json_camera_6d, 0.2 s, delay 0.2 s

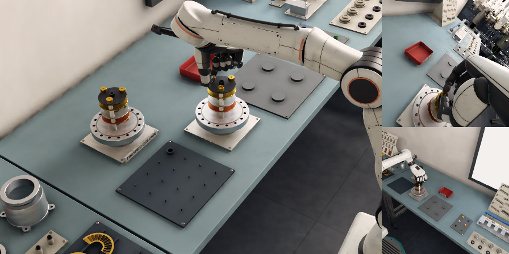R 62 -131 1565, 5 75 66, 48 -60 65, 1, tips 23 49 154, 27 81 156, 9 62 97, -14 58 86, -30 57 78. Base. Camera 1079, -5 -75 -66
{"arm": {"position": [0.062, -0.131, 1.565], "rotation": [-0.877, -0.286, 0.385, 0.478, -0.596, 0.646], "gripper": 0.001, "thumb": [0.023, 0.049, 0.154], "index": [0.027, 0.081, 0.156], "middle": [0.009, 0.062, 0.097], "ring": [-0.014, 0.058, 0.086], "little": [-0.030, 0.057, 0.078]}, "base": [0.000, 0.000, 0.000]}

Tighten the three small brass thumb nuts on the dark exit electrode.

{"arm": {"position": [0.062, -0.129, 1.565], "rotation": [-0.593, -0.506, 0.627, 0.804, -0.420, 0.421], "gripper": 0.000, "thumb": [0.028, 0.070, 0.143], "index": [0.030, 0.062, 0.145], "middle": [0.009, 0.062, 0.091], "ring": [-0.014, 0.059, 0.081], "little": [-0.030, 0.058, 0.074]}, "base": [0.000, 0.000, 0.000]}
